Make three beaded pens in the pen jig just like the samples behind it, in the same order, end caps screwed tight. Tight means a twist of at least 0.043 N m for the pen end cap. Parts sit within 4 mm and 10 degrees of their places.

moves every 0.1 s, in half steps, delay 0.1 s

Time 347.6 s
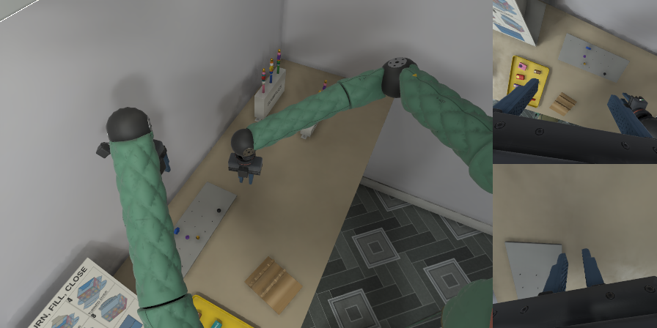C553 R493756422500600501598500482024e610663453 L440678365500600500531500595110e483672256

R433516421500494500500e406534459
R432516419499494502500e406536455
R432516419499492502496e408534451
R433516421502492501500e406528447
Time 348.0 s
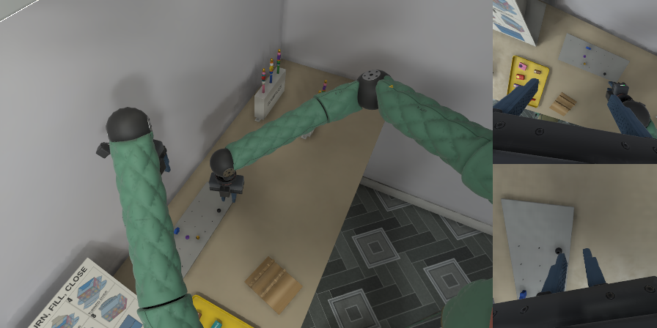C553 R478761404500600500599500487027e592668446 L440678365500600500531500595110e483672256

R432518419502492501500
R433518421500492500500
R438520429500494500500
R443522436501496503500
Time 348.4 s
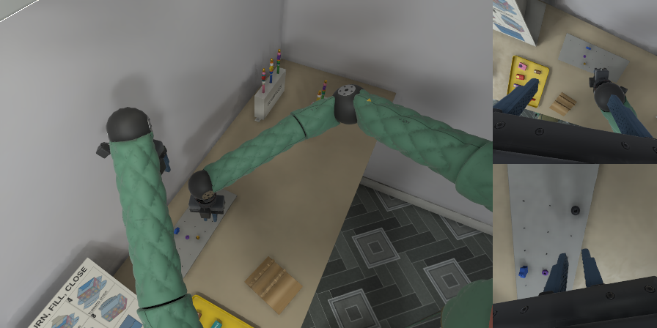C553 R462765388500600500600500494023e574673435 L440678365500600500531500595110e483672256

R461524454501496503500
R480522474
R491512486
hold
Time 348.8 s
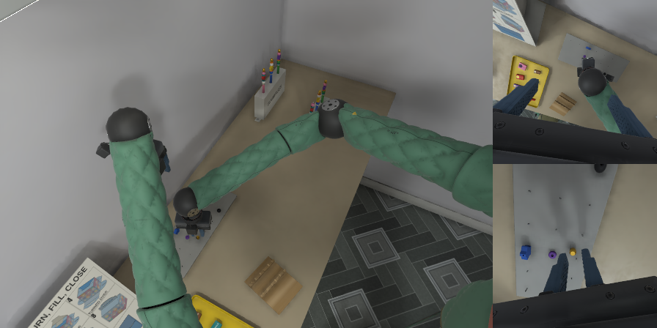C553 R453771377500600500600500497023e565678426 L440678365500600500531500595110e483672257

hold
hold
hold
hold
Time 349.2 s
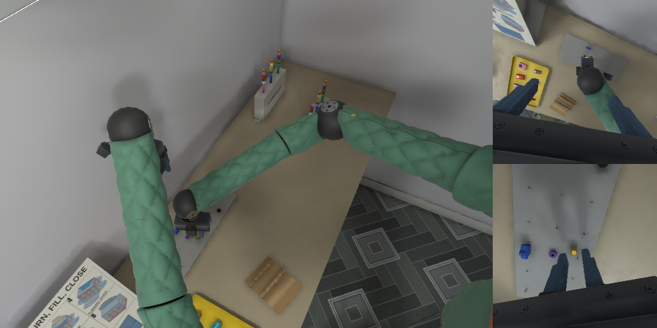C553 R453772377499600500600501497023e564678426 L441678366500600500531500595110e483672256

R501498498
hold
hold
hold
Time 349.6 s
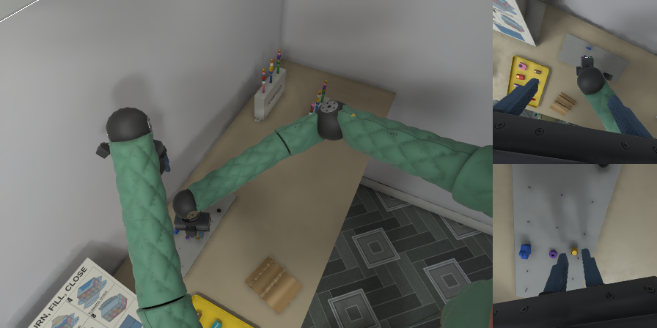C553 R452772377499600500600501497023e564679426 L440678365500600500531500595110e483672256

R501504498
R500512500e483510482
R501516498
R501516498
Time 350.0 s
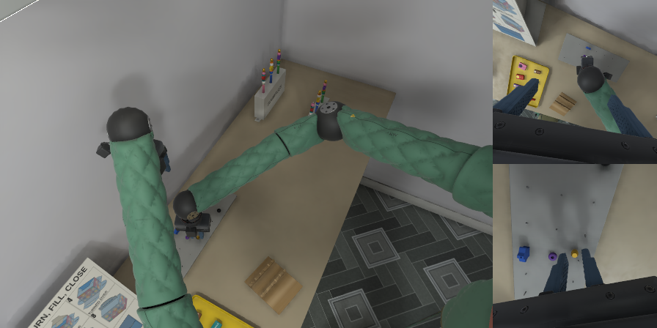C553 R452774377499600500600501496023e564679425 L441678365500600500531500595110e483672256

R503512499
hold
hold
R502498496500500500485
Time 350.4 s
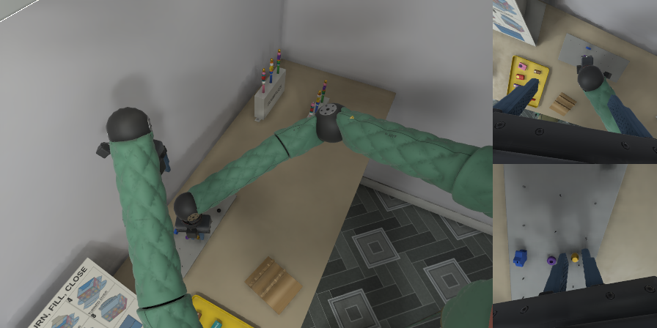C553 R452777378499600500600501496023e564680425 L440678366500600500531500595110e483672256

hold
hold
R501496498
R501492498
R501474498
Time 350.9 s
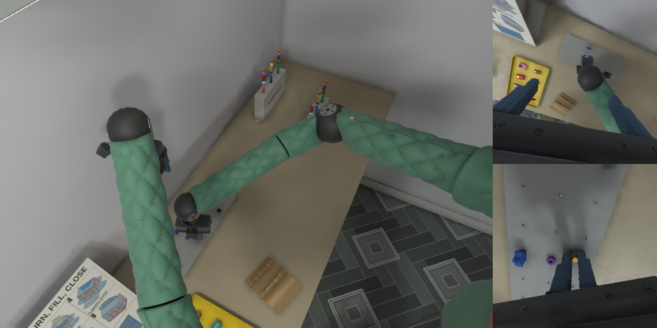C553 R452777378499600500600501496011e564680425 L440678365500600500531500595110e483672256

R501456498
R503450499
R504456497
R501474498
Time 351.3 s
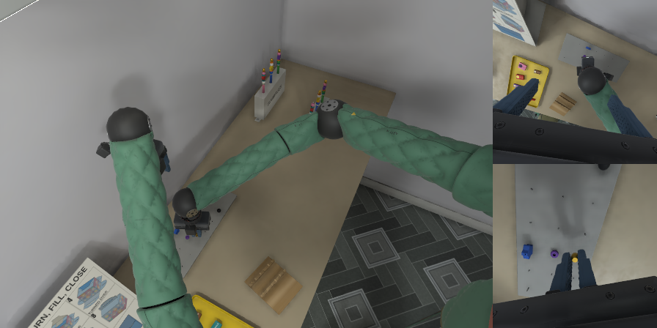C553 R452770378499600500600501497011e564677427 L441678366500600500531500595110e483672256

hold
R501496498
hold
R504496500
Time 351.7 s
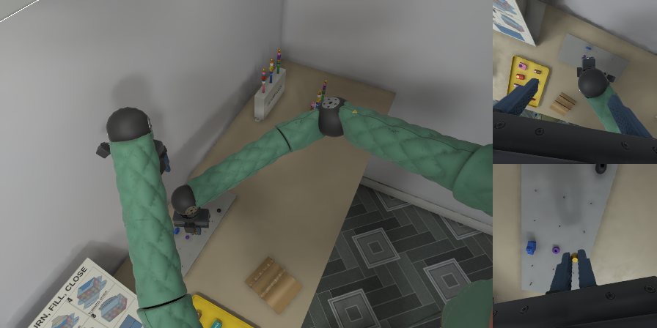C553 R452767378499600500600501497011e564676427 L440678365500600500531500595110e483672256

R519492515500498500500
R538484534500496500500e521490520
R557478555500494500500
R569476571500492500500
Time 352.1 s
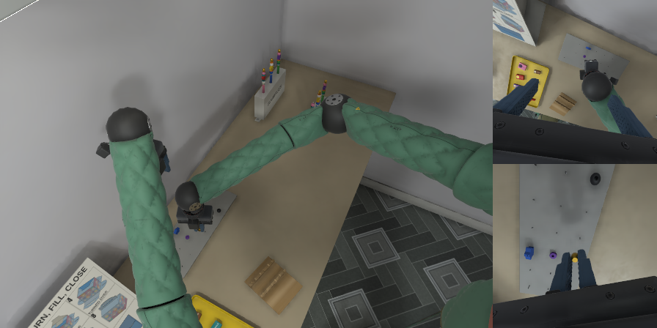C553 R456766382499600500600501498011e569674431 L440678366500600500531500595110e483672256

R574476578500492500500
R573476575501492498500
R570476573501492498500e561480535
R570476576500494500500e564478534
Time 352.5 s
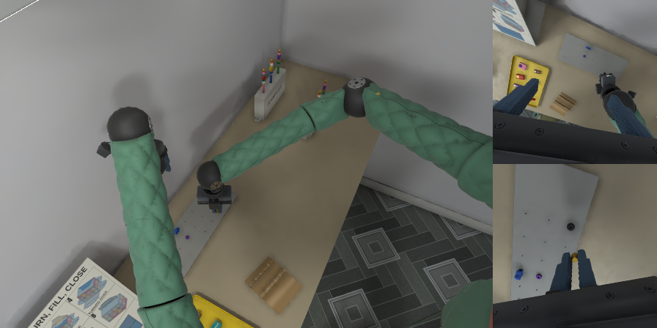C553 R472761398499600500600501504011e585669442 L441678366500600500531500595110e483672256

R572474577500494500500e569480532
R575472576501492498500e566480529
R573472575499492497500e568480525
R572474577498492499500e566480521
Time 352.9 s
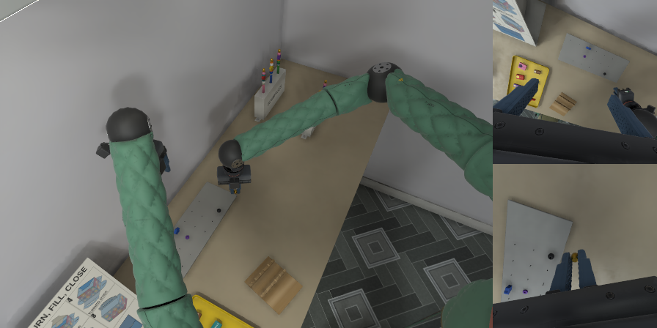C553 R487756415499600501600501509011e604663451 L440678365500600500531500595110e483672256

R572476577500492500500
R571476576500492500500
R571476576500494500500
R571476576500494500500
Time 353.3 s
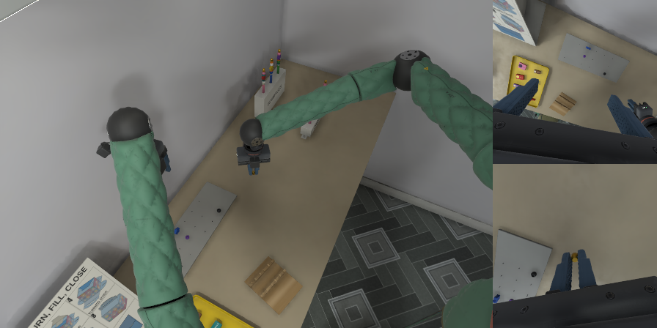C553 R503752433499600500599501516011e622657456 L441678366500600500531500595110e483672256

R574476578501492498500
R573476575501492498500
R575474576502492501500e554478504
R573474575502494501500e555476502
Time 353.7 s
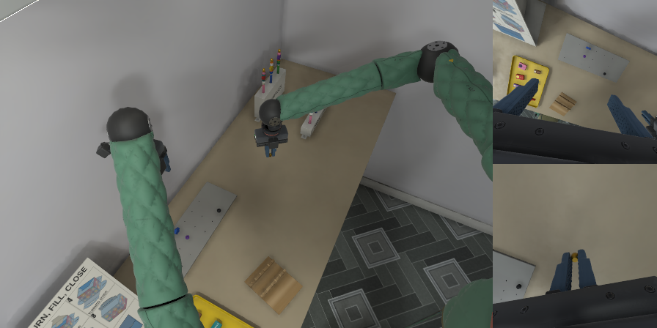C553 R519747451500600500598500521011e640651459 L441678366500600500531500595110e483672256

R573474575500494500500e547482500
R571474574501492498500e544486498
R571472574501492498500e542484497
R573472575500494500500
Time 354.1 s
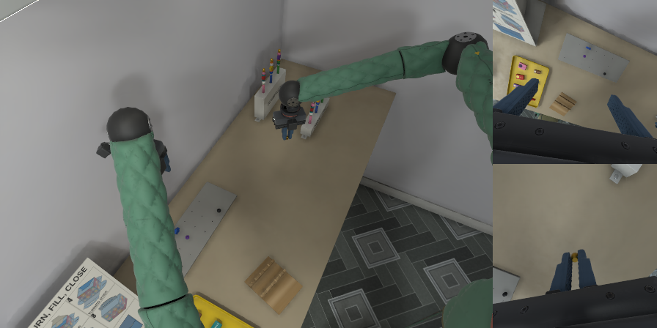C553 R535742468499600500596500527011e655645459 L441678365500600500531500595110e483672256

R572474577500494500500
R575474576500492500500
R575474576500492500500
R571476579500492500500
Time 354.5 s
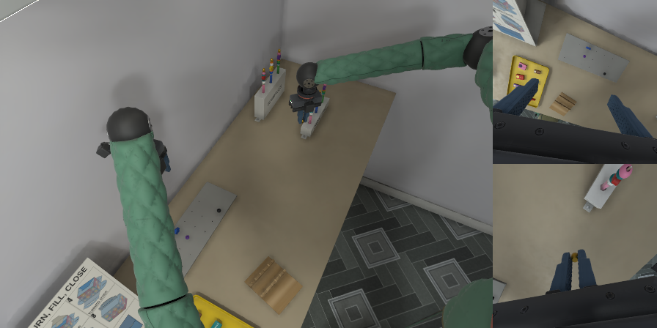C553 R551737485500600500595500532011e669640457 L441678366500600500531500595110e483672256

R557480585503492499500
R538488586503494499500
R516496572500494500500
R500500552
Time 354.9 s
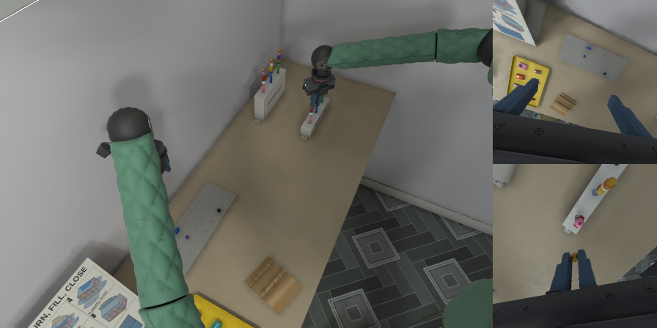C553 R563734504500600500593500537011e675638456 L441678365500600500531500595110e483672256

R496498525503498499500
R499496506
R502494496
hold
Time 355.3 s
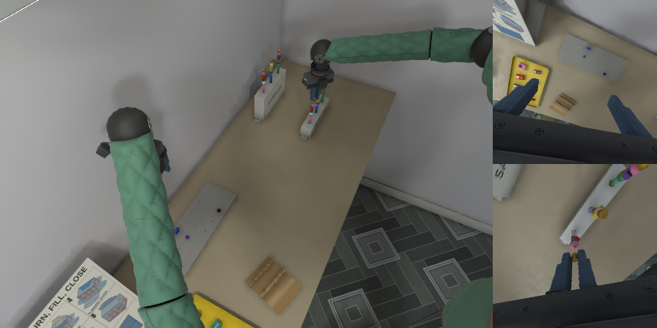C553 R563735512500600500592500539011e672639456 L440678366500600500531500595110e483672256

R502494496499500502500
hold
hold
hold
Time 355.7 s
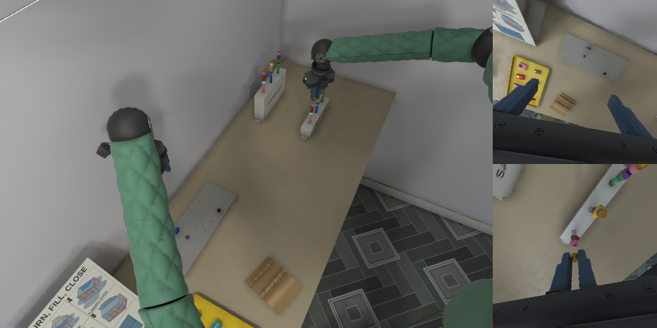C553 R563734511499600500592501539011e672639456 L441678365500600500531500595110e483672256

R498508504
R496516512
R497512510
hold
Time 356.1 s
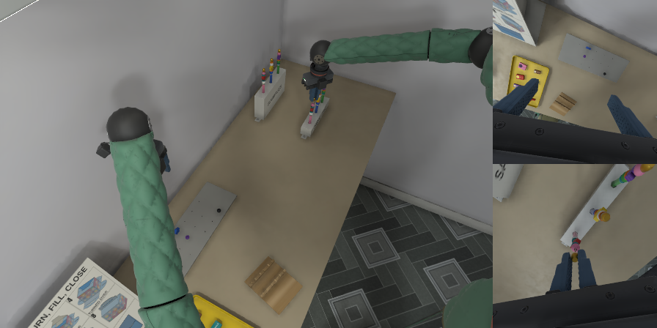C553 R562737513499600500592501539011e670640457 L441678365500600500531500595110e483672256

hold
hold
hold
hold
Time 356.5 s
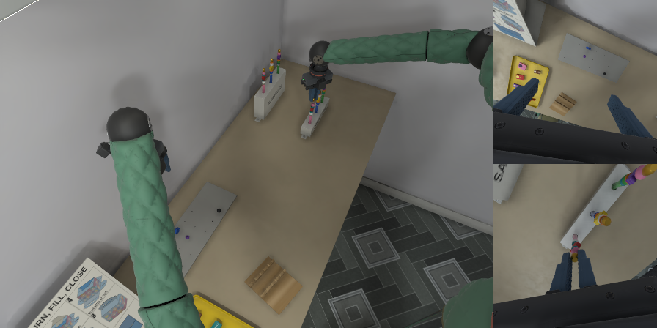C553 R562737514499600500592501539011e670640457 L441678366500600500531500595110e483672256

hold
R502500496
R505502496
R506504494
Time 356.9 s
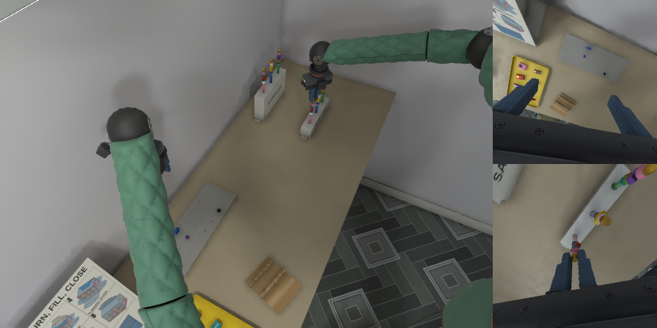C553 R562738514499600500592501539011e670640457 L440678366500600500531500595110e483672256

R504504493
R503502495
R502504496
hold
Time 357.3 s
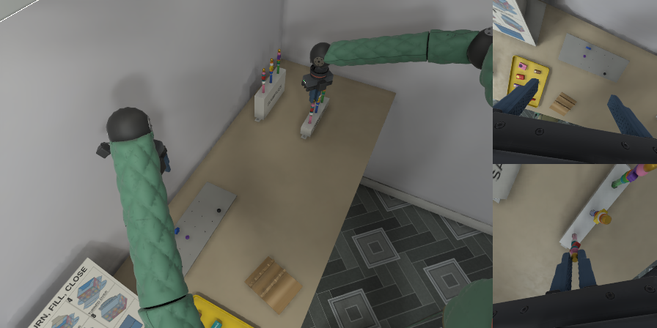C553 R562739513499600500592501539011e670640457 L441678365500600500531500595110e483672256

hold
R502504496
R502498496
R502486496
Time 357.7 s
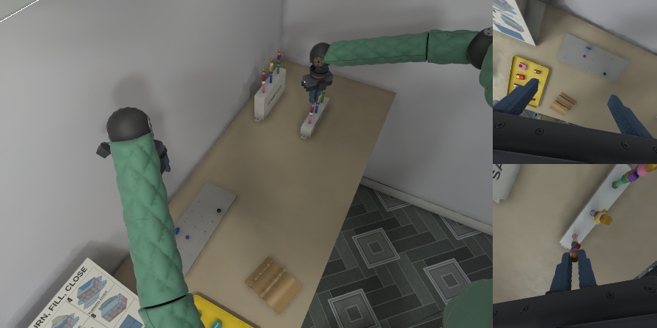C553 R562739513499600500592501539011e670640457 L441678366500600500531500595110e483672256

R503476495
R506470489
R507476488
hold
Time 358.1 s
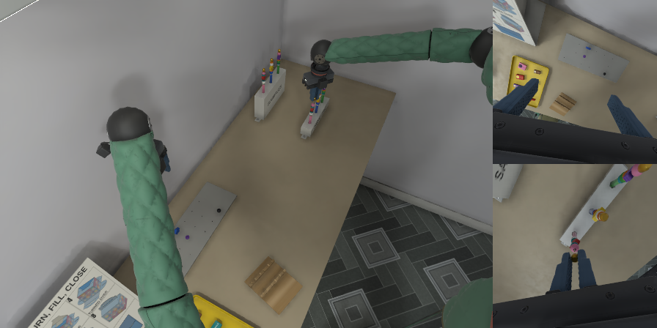C553 R563735512499600500592501539011e671639456 L440678366500600500531500595110e483672256

R500494496
hold
hold
hold
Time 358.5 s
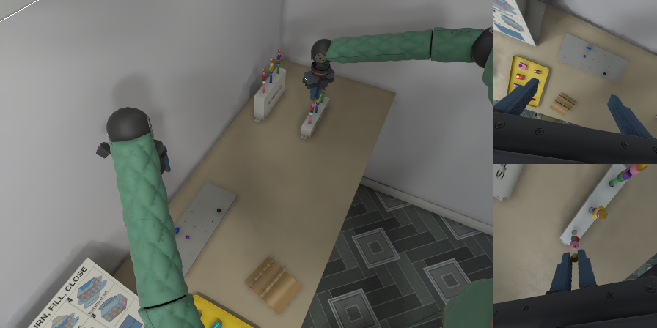C553 R563734512499600500592501539011e672639456 L440678365500600500531500595110e483672256

hold
hold
hold
hold
R502496496
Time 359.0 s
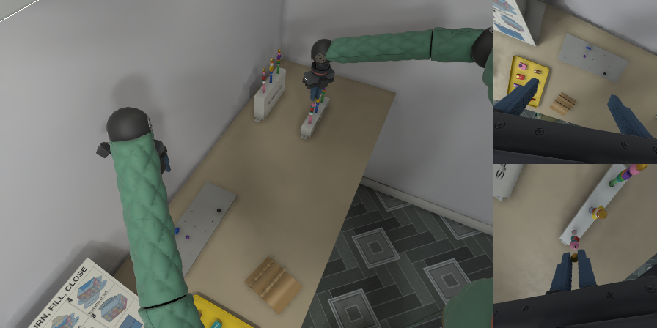C553 R563734512499600500592501539011e672639456 L441678365500600500531500595110e483672256

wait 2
R501508503
R498518508
R497512505
R499502502
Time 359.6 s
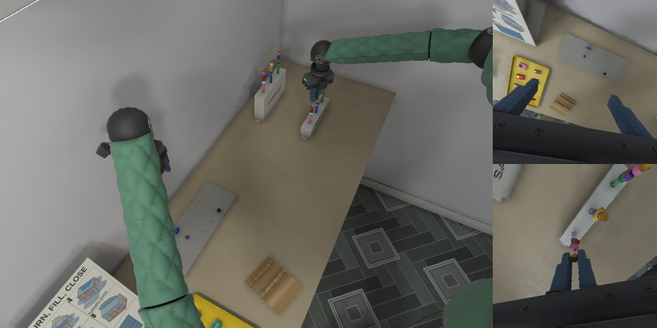C553 R563737513499600500592501539011e670640457 L441678365500600500531500595110e483672256

hold
hold
hold
R502496496
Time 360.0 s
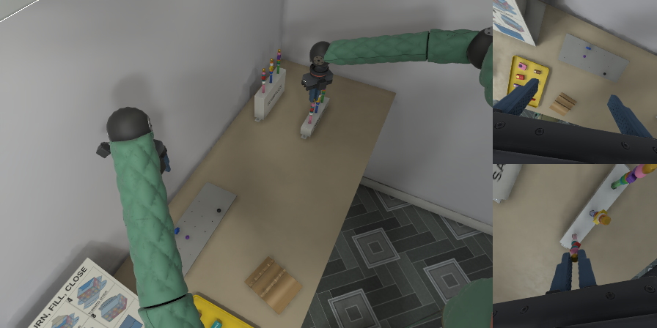C553 R562738513499600500592501539011e670640457 L441678366500600500531500595110e483672256

R503498495
R503502495
R503504495
R501502494
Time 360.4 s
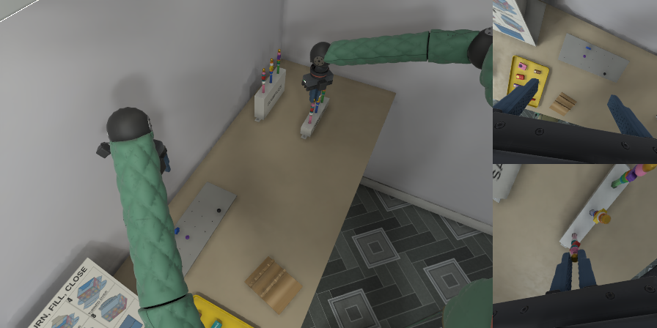C553 R563738513499600500592501539011e670640457 L441678365500600500531500595110e483672256

R502500496
hold
hold
hold
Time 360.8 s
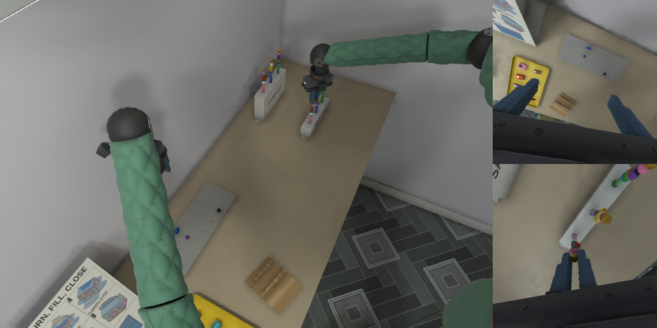C553 R563739513499600500592501539011e670640457 L441678365500600500531500595110e483672256

R500500496
R501504494500508500500
R501502494500544500500
R502498496500584500500
R502498496500602500500
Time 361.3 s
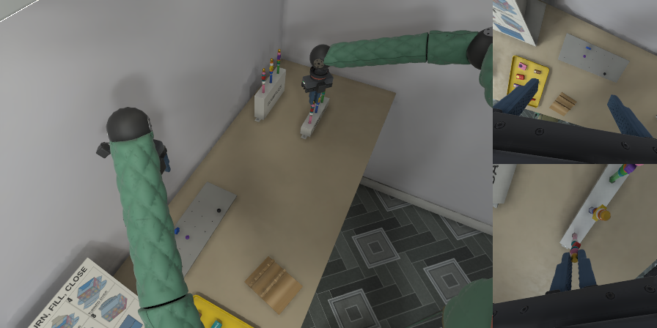C553 R562740512499600500597501525011e670640457 L441678365500600500531500595110e483672256

R502498496500606500500
R502498496500606500500e477506506
R501498498500604500500
R501498498500604500500
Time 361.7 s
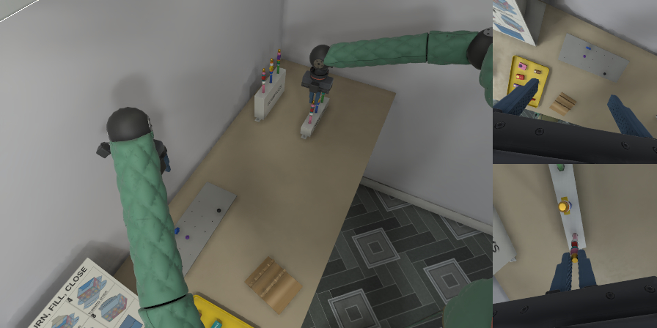C553 R563740512500600501586501448011e670640457 L441678365500600500531500595110e483672256

R502498496499606502500
R502498496499608502500
R504498497500608500500
R504498497500606500500
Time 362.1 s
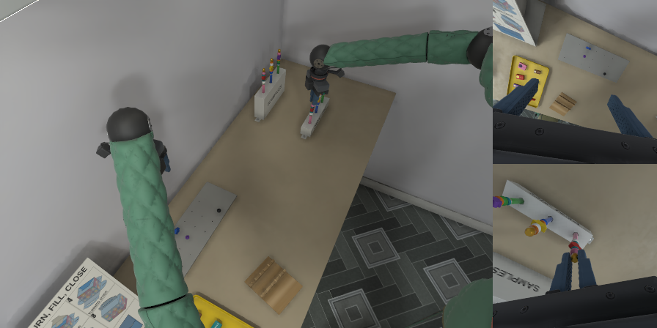C553 R562740512499600500523500403011e670640457 L441678366500600500531500595110e483672256

R501498498500608500500
R501498498500606500500
R502498496500606500500
R502498496500606500500
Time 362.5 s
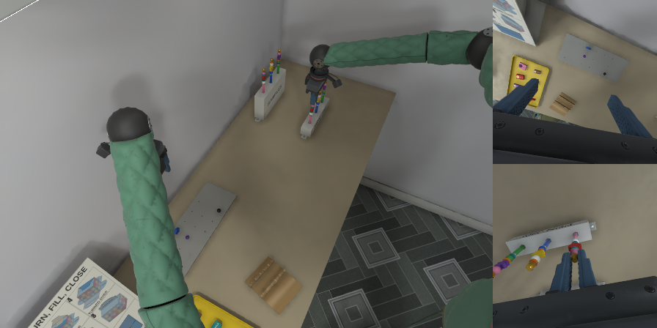C553 R562740512500600500445500416011e670640457 L441678365500600500531500595110e483672256

R501498498500606500500
R501498498500606500500e477506506
R502498496502606501500
R501498498502606501500
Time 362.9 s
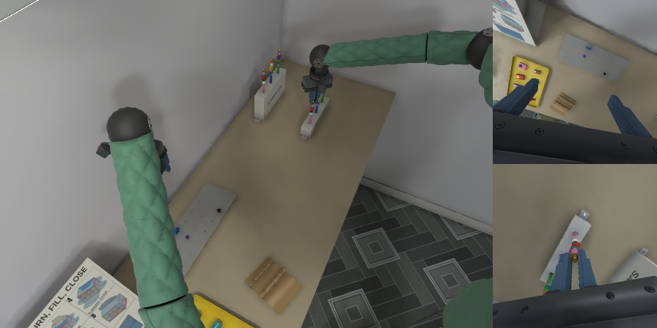C553 R562740512500600500402500482011e669640457 L441678365500600500531500595110e483672256

R504498497500606500500
R502498496500608500500
R502498496500606500500
R502498496500608500500
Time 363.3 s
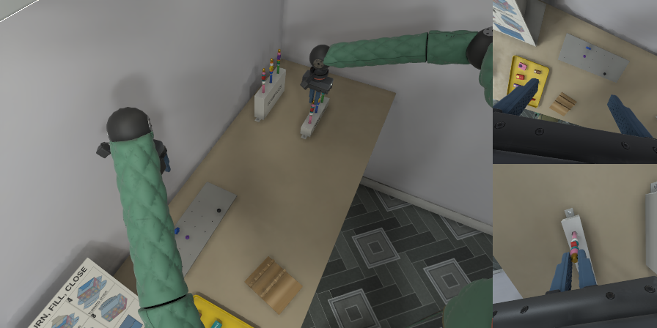C553 R562740512500600500419500559011e669640457 L441678366500600500531500595110e483672256

R501498498501606503500
R501498498502606501500
R504498497500598500500
R502498496500560500500
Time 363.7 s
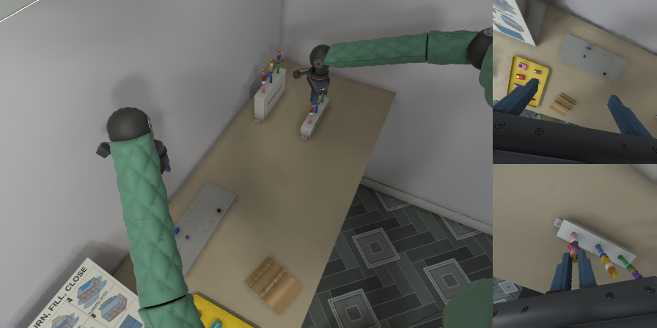C553 R562740512500600500488500599011e670640457 L441678365500600500531500595110e483672256

R501498498500520500500
hold
R502498496
R502498496502498501514
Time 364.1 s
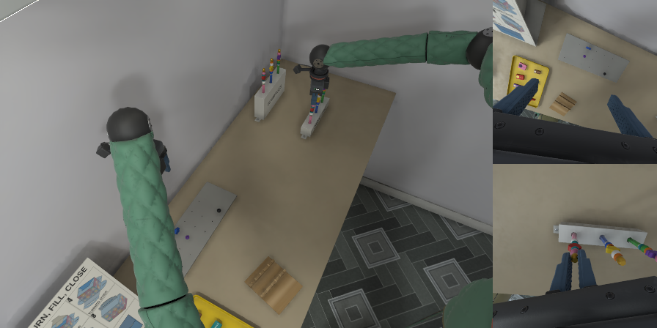C553 R562740512500600499515501599011e669641457 L441678365500600500531500595110e483672256

R502496496502498501509
R504494497500492500500
R504494497500456500500
R502494496500418500500
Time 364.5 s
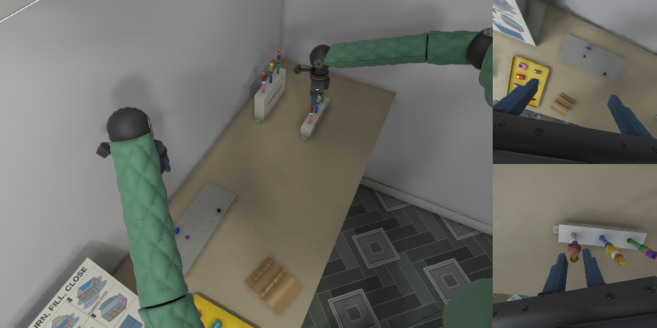C553 R563740512500600500512500599020e670640457 L441678366500600500531500595110e483672256

R502494496500400500500e474508506
R501494498500398500500
R499494497502398501500
R500496496500396500500
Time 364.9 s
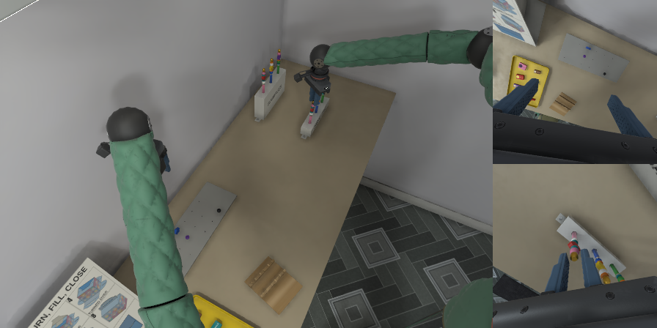C553 R563740512500600500446500584020e670640457 L441678365500600500531500595110e483672256

R501496498500398500500
R501496498500400500500
R502496496500398500500
R502496496500398500500
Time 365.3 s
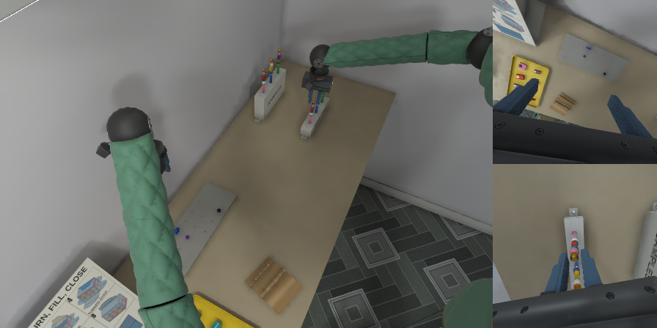C553 R562740512500600500402500521020e670640457 L441678366500600500531500595110e483672256

R504496497502398501500
R502494496502396501500
R501494498500396500500
R501496498501398498500e472508506 Le504492518
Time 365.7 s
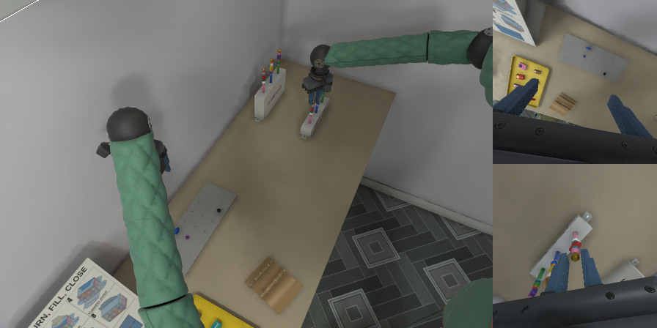C553 R562740512500600500416500445020e670640457 L441678366500600500531500595110e483672256

R502498496501396498500
R501492498500388500500
R504494497500392500500
R502498496502396501500
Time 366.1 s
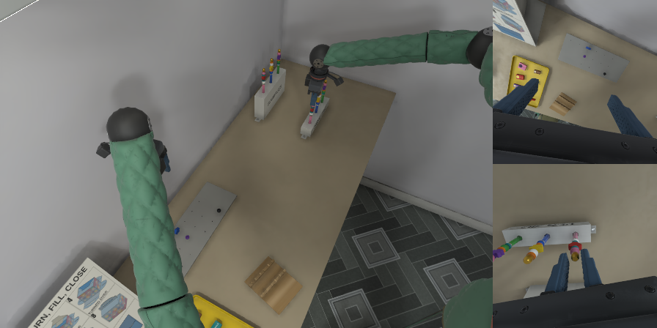C553 R562740512500600500479500402020e670640457 L440678366500600500531500595110e483672256

R500496496502396501500
R502496496500396500500
R503496499501396498500
R501496498500396500500
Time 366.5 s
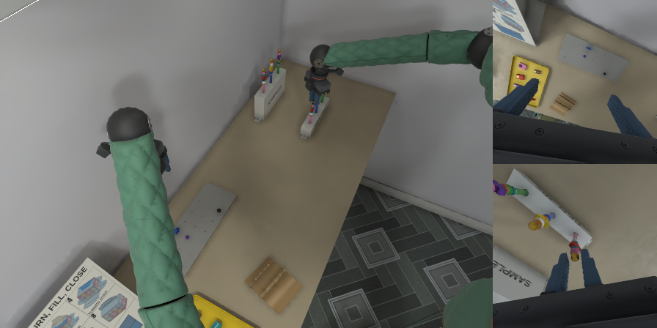C553 R563740512499600500554500416020e670640457 L441678365500600500531500595110e483672256

R502496496500396500500
R502496496502398501500
R501494498502398501500
R501494498500406500500
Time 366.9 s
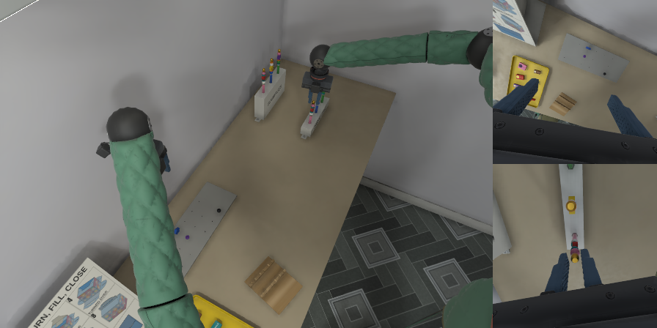C553 R563740512499600500598501480020e670640457 L440678366500600500531500595110e483672256

R502496496500442500500
hold
hold
R501496498500500500488
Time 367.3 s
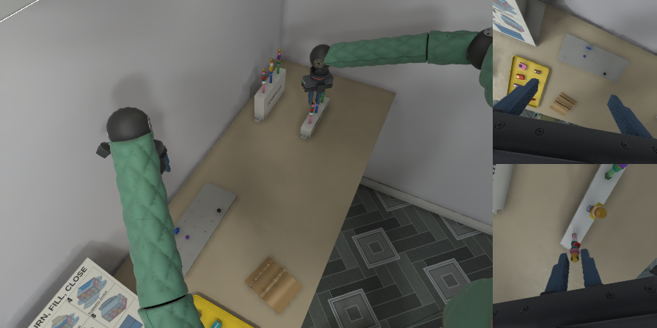C553 R563740512499600500597501525020e670640457 L441678365500600500531500595110e483672256

hold
hold
hold
R502494496500508500500
